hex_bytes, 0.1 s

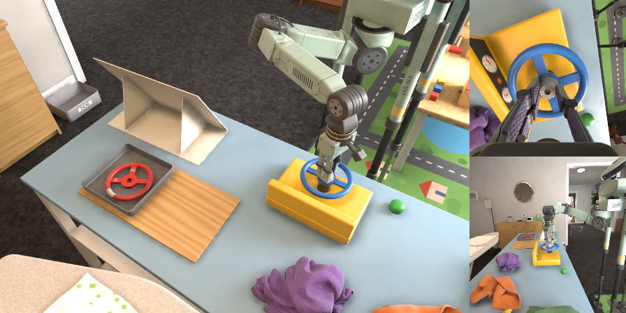R 248 767 638, 0 100 0, 80 0 60, 28. Base. Camera 890, -2 74 67, 100 2 0

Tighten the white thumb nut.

8008048078007FAAC7D7F800800800
